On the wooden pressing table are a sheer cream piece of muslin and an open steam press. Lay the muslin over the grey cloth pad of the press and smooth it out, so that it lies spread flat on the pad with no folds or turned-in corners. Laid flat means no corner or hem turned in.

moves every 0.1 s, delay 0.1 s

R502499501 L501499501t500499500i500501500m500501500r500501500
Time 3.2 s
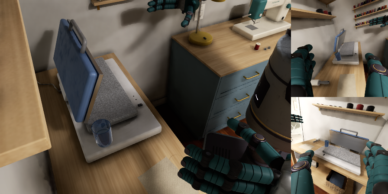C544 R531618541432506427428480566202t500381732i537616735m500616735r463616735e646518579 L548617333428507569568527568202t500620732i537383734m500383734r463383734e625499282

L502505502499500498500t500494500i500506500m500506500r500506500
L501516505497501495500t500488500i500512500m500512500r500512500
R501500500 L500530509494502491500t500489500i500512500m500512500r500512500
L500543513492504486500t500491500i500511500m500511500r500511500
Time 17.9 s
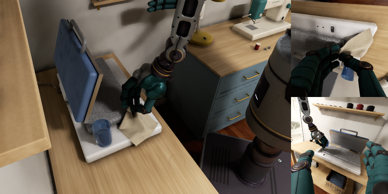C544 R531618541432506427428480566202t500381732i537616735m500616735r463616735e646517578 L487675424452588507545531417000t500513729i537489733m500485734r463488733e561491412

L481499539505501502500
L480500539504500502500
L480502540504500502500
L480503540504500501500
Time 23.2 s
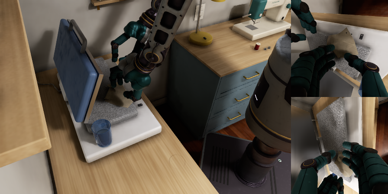C544 R467664497441579483575562523025t500471732i537525734m500524734r463524734e591509531 L476668445459583538545554429035t500533732i537470734m500470734r463470734e552496375

Rt500501500i500500501m500501500r500501500 L502502500499499501500t500495500i500504500m500505500r500505500
L502508498496496502500
Ri500502500 L502515496494494503500i500504500m500505500r500505500
L502521496493493503500t500496500i500505500m500504500r500504500
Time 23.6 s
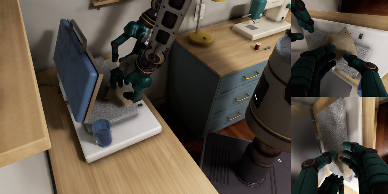C544 R467664497441579483575562523025t500472731i537525735m500525734r463525734e591509531 L476670444457583535546553429027t500529732i537473734m500474734r463474734e552496380

R501499501 L501522496494494503500t500498500i500501500m500501500r500501500
L500518498t500499500i500501500m500501500r500501500
L501512499t500499500
R502499500 Lt500497499i500502500m500502500r500502500
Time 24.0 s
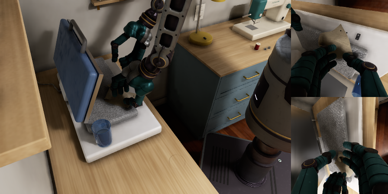C544 R467664497441579483575562523025t500472732i537525734m500525734r463525734e591509531 L476679442453584527549551429022t500527732i537475734m500476734r463476734e550500394

Lt500499500i500500501m500501500r500501500
Lt500498500i500501500m500501500r500501500
Lt500495499i500503499m500502499r500503499
Lt500500501i500501499m500500501r500500501
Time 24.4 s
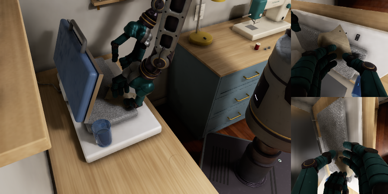C544 R467664497441579483575562523025t500472732i537525734m500525734r463525734e591509531 L476680442452584527549550429018t500524731i537477734m500478734r463478734e550501396

Lm500499500r500499500
L501499498i500499501
L501499498
L501499499t500501500
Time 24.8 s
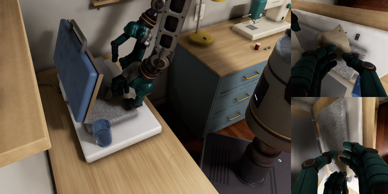C544 R467664497441579483575562523025t500472732i537525734m500525734r463525734e591509531 L476680441452584527549550429019t500525732i537477735m500477734r463477734e550501396

hold
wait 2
L501499501
L501501501
L497502499500502500500
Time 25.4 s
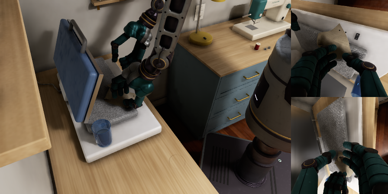C544 R467664497441579483575562523025t500472732i537525734m500525734r463525734e591509531 L476680441452584527549550429020t500525732i537477735m500477734r463477734e550501396

L491502497501505499500
L485502495502507499500
L482501494502508499500t500503501
L482501494503509498500
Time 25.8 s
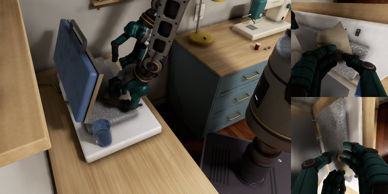C544 R467664497441579483575562523025t500472732i537525734m500525734r463525734e591509531 L471681440456584531544550426017t500522731i537477735m500477734r463477734e547503389

L482501494503509498500t500505502
R502499501 L483501493503508499500t500506502
L485501494503507500500t500507502
L489501495503505500500
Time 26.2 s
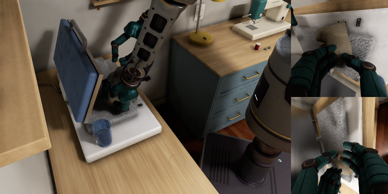C544 R467664497441579483575562523025t500472732i537525734m500525734r463525734e591509531 L463681437463585538536551422017t500522730i537477735m500477734r463477734e543512367

R501499501 L495501498t500508503
Lt500508503
Lt500508503
Lt500508503
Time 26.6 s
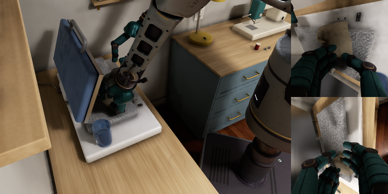C544 R467664497441579483575562523025t500472732i537525734m500525734r463525734e591509531 L461680437464584540535552422019t500524731i537477735m500477734r463477734e543514361

R498500496
R492502488500498499500t500505498i500497499m500498499r500498499 Lt500509503
R486503478500497499500t500502500i500498500m500498500r500498500 L502503500
R481504470501496499500t500504499i500498500m500498500r500498500 Lt500509503
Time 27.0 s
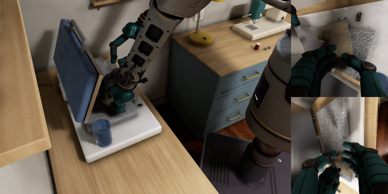C544 R464665492442579481575561525022t500474731i537524734m500524734r463524734e588511529 L461680437464584540535552422019t500524731i537477735m500477734r463477734e543514361

R478504465501495499500t500509497i500495499m500495499r500495499e473524473 L502502500
R477505464501495499500t500500501i500499500m500499500r500499500e474530478 Lt500509504
R477505466501495499500t500502500i500498500m500498500r500498500e476534483 L502502501t500510504
R477505466501495499500t500496502i500502501m500502501r500502501e477538485
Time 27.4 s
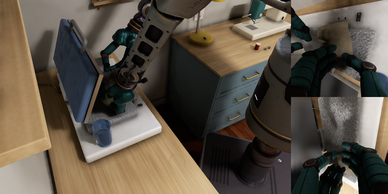C544 R454668476446581478575559532016t500477731i537522734m500521734r463521734e581519522 L461680437464584541535552422020t500525732i537477735m500477734r463477734e543514361

R477504465501495500500e478540485
R477504464500495500500e479541483
R484511467500496501500e480539481 L502502501
R494521474500497501500e482536480
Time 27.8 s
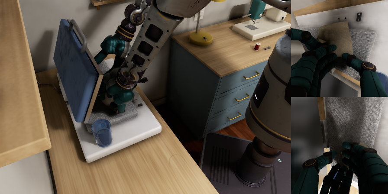C544 R445670463449582475574557537019t500475731i537523734m500523734r463523734e576528518 L461680437464584540535552422020t500525732i537477735m500477734r463477734e543514361

R502526484
R503522494
R503514499 L502501501
hold
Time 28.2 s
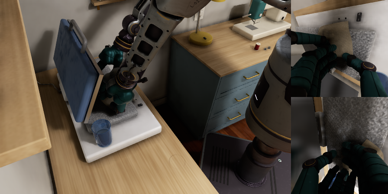C544 R444680457450582474573557539019t500475731i537523734m500523734r463523734e571536513 L461680437464584541535552422020t500525732i537477735m500477734r463477734e543514361

Lt500509502
L503502500
hold
hold
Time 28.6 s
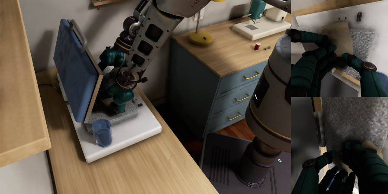C544 R444681457449582474572557539019t500475731i537523735m500523734r463523734e571536513 L461680437464584541535553422021t500527732i537477735m500477734r463477734e543514361

R501499500
R500500501500501500500 Lt500507502
R496501506500503501500
R492501511500506501500
R490500513500507501500
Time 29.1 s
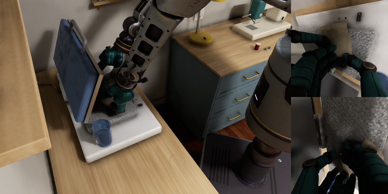C544 R443681459448582475573558536019t500475731i537523734m500522734r463522734e571536512 L461680437464584541534553422022t500527732i537477735m500477734r463477734e543514361

R490500514500508501500
R489500514500508501500 Lt500506501
R489500515500508501500
R489500515501508501500r500502501 L502502501
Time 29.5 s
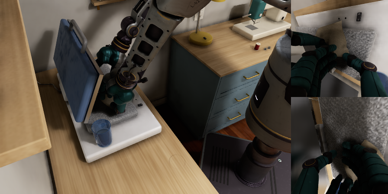C544 R437681465445581481577558526019t500475731i537522734m500522734r463522734e569537507 L461680437464584541534553422021t500526732i537477735m500477734r463477734e543514361

R490499515501509501500 L502502501t500505502
R490499515501510501500
R491499517501510501500
R492499516501510501500 Lt500505502
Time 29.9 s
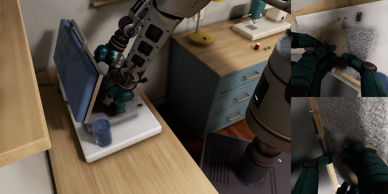C544 R432681472443581488580558515019t500475731i537522734m500522734r463522734e567536501 L461680437464584541535552422021t500526731i537477735m500477734r463477734e543514361

R492500516501510501500r500502501 Lt500504502
R492500514501510501500i500502501r500502501
R494499513502508500500r500501500
R497499507502505500500
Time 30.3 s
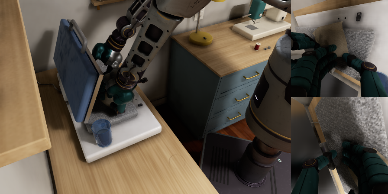C544 R428681478442581496581558505019t500475731i537522734m500522734r463523735e566536494 L461680436464584540535552422020t500525731i537477735m500477734r463477734e543514361

hold
L502502502
hold
R503497501
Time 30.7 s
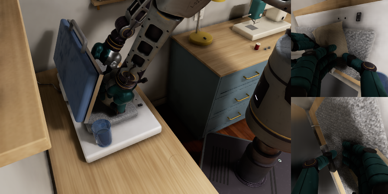C544 R428681479442581498581558504019t500475731i537523735m500523734r463523735e566536491 L461680436464584540535552422020t500525731i537477735m500477734r463477734e543514361

R506489503
R512481505500499501500e503496509
R527478506500495501500i500499500r500499500e508485522
R541482508500491501500 L502501502
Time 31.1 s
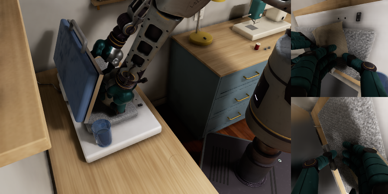C544 R431676480441580497580559505019t500475731i537524735m500523734r463523735e567531492 L461680436464584540535552422020t500525731i537477735m500477734r463477734e543514361

R549487508500489501500
R551491506500488500500 Lt500504502
R550493505500487500500
R546494506499488500500 L502502502
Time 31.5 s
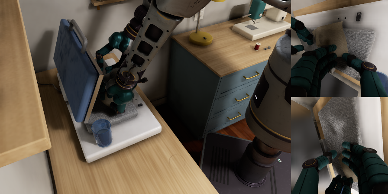C544 R453669485439578488576562519019t500475731i537523735m500523734r463523735e576511501 L461680436464584540535552422020t500525732i537477735m500477734r463477734e543514361

R537497504499491499500 Lt500504502
R526499501499493498500 L502502502
R515501496
L502502502
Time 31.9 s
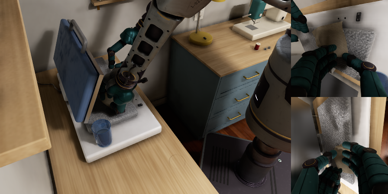C544 R463668487440578483574562526019t500475731i537523735m500523734r463523735e582507511 L461680436464584540535552422020t500525732i537477735m500477734r463477734e543514361

R503502496
hold
R501501499 L502502502
R494501494500500500500
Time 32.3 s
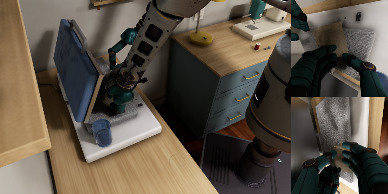C544 R464668486441579482575562526019t500475731i537523735m500523734r463522735e582508513 L461680436464584540535552422020t500525732i537477735m500477734r463477734e543514361

R488503489500501499500
R481504484500502498500
R478504483501502498500
R481503485
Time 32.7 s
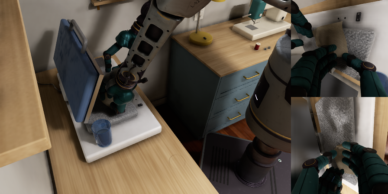C544 R457670481443580483576560524019t500475731i537523735m500523734r463522735e580512513 L461680436464584540535552422019t500524732i537477735m500477734r463477734e543514361

R488502490500501500500
R495500496500501501500 Lt500505501
L502501503
Lt500506501
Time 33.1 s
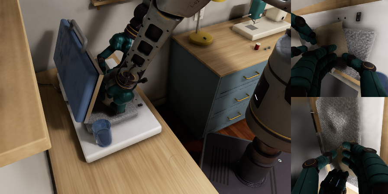C544 R452671478444581484577559524019t500475731i537523735m500523734r463522735e577516510 L461680436464584540535552422020t500525732i537477735m500477734r463477734e543514361

L503501502
L503502502t500505502
hold
R503498498
hold
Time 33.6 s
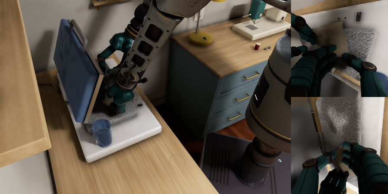C544 R452671478443581484577559524019t500475731i537523735m500523734r463522735e577516509 L461680437464584540535552422020t500525731i537477735m500477734r463477734e543514361

hold
L502502501
hold
hold
R495501495500501500500
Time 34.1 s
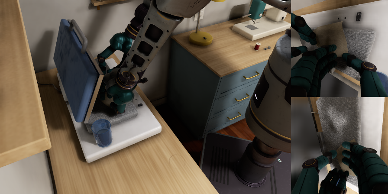C544 R452671478443581484577559524019t500475731i537523735m500523734r463522735e577515509 L461680436464584540535552422020t500525732i537477735m500477734r463477734e543514361

R487503490500503499500
R479506485500504499500
R474508483501505500500
R475512483501505500500e479538471
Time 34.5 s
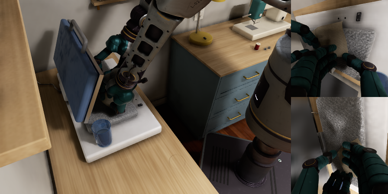C544 R447672474444582486579558521019t500475731i537523735m500523734r463522735e574520507 L461680436464584540535552422020t500525732i537477735m500477734r463477734e543514361

R480515485500504500500e481538473
R490517493e485534480
R498514498500501502500e489527486 L503502503
R503508500e493521493
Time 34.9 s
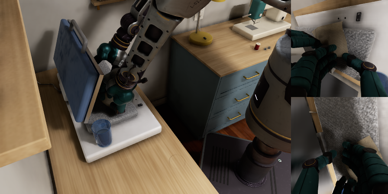C544 R438680469445583489581556517019t500475731i537523735m500523734r463522735e568531498 L461680436464584540535552422020t500525732i537477735m500477734r463477734e543514361

Re494517494
L502501502
R501499499
R501499500 L502502502
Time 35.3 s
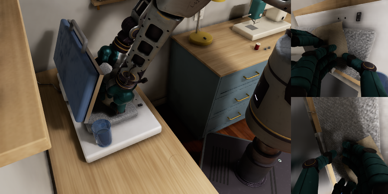C544 R438681468444582489580557517019t500475731i537523735m500522734r463522735e568530496 L461680436464584540535552422020t500525732i537477735m500477734r463477734e543514361

hold
R502500500
R499501502500503501500
R494502506500508501500
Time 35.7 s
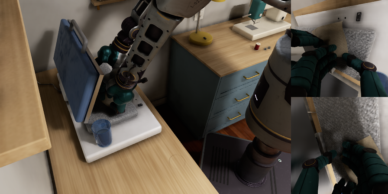C544 R437681469443582490580558516019t500475731i537523735m500522734r463522735e568530495 L461680436464584540535552422020t500525732i537477735m500477734r463477734e543514361

R490502507500511501500r500501500
R489501509501513501500 L503502501
R489500511501514501500i500501500
R489500511501514501500i500502500m500502501
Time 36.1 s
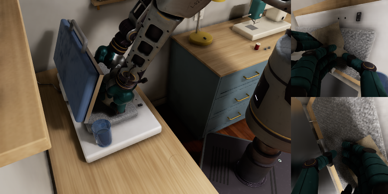C544 R433681472442581498581558503018t500475731i537521735m500521734r463522734e566531486 L461680436464584540534552422020t500525732i537477735m500477734r463477734e543514361

R489500511502513501500m500502501
R489500511502513501500r500502501 L502502502
R490500511502513501500i500502500
R491500512501512501500
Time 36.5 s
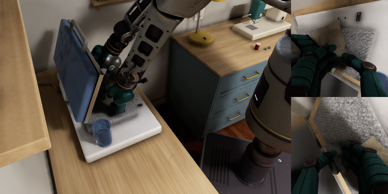C544 R427681478443581510580558486019t500475731i537523734m500522735r463523735e564536473 L461680436464584540535552422020t500525732i537477735m500477734r463477734e543514361

R495500508501509501500
R499500505
hold
hold
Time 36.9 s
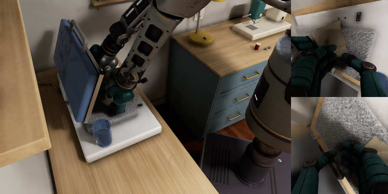C544 R425681480444581515579558480019t500475731i537523734m500523735r463523735e564538469 L461680436464584540535552422020t500525732i537477735m500477734r463477734e543514361

R502499501501500501500
R506491502i500501501
R511483503501498501500i500500501e500497508
R521479499500491500500i500499500e504483523
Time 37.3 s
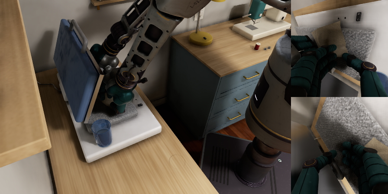C544 R427678480442580515578559481020t500475731i537524735m500523735r463523735e565533468 L461680436464584540535552422020t500525732i537477735m500477734r463477734e543514361

R531483496500484499500m500500499r500499500e506478537 L503501502t500506502
R536489491500479499500e507481548
R537493488500476498500e507490563 L503502502
R537495485500475498500e509498578
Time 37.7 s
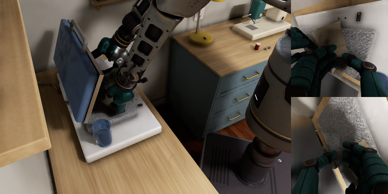C544 R440672478441580501580559503020t500475731i537523735m500523734r463523735e570518479 L461680437464584540534552422020t500525732i537477735m500477734r463477734e543514361

R535495487500476498500m500500501e511508590
R528495489499480498500e511518588
R520497491499486498500e509527581
R514501495498492498500e505530561 Lt500505502
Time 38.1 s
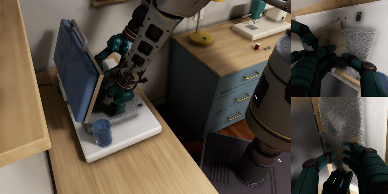C544 R450670474443581488578558524020t500475731i537523735m500523735r463522735e574513496 L461680437464584540535552422020t500525732i537477735m500477734r463477734e543514361

L502502501
hold
hold
hold
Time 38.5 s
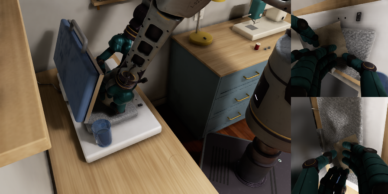C544 R452670473445582484577558527020t500475731i537523735m500523735r463522735e577516508 L461680436464584540534552422020t500525732i537477735m500477734r463477734e543514361

R503500499 L503502502
hold
R503500498
R503500499
hold
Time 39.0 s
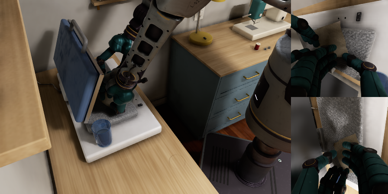C544 R453670472445582483577558527020t500475731i537523735m500523735r463522735e577516510 L461680436464584540535552422020t500525732i537477735m500477734r463477734e543514361

hold
hold
R494502499500502500500m500498500r500499500
R484506498500506500500t500504499i500497499m500496499r500497499
R475510496500509500500t500501500i500499500m500498500r500498500
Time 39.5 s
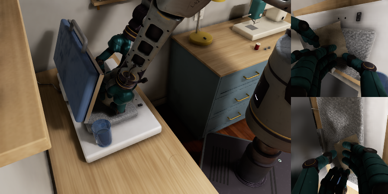C544 R449672472445582485578557524018t500476731i537523734m500521735r463522735e575519508 L461680437464584540534552422020t500525732i537477735m500477734r463477734e543514361

R470512496501511501500t500505498i500497499m500497499r500497499 L502502501
R469514497501511501500t500500501i500501500m500499500r500499500
R471515495501510502500i500499500m500501500r500501500
R480516498501507502500m500501500
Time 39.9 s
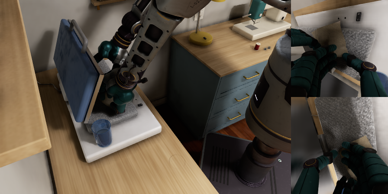C544 R436678471444582493581557512014t500477731i537521734m500520734r463520734e568530497 L461680436464584540535552422020t500525732i537477735m500477734r463477734e543514361

R489513496 L503502502
R497507499
hold
hold
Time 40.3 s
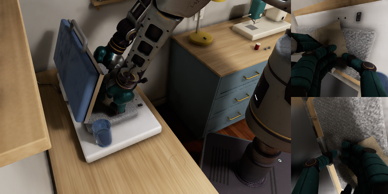C544 R432682470443582494581558510015t500477732i537521734m500520734r463520734e566534494 L461680436464584540535552422020t500525732i537477735m500477734r463477734e543514361

R502500500m500501501
Rm500502501r500501501
R502500500500500500500 L502501502
hold
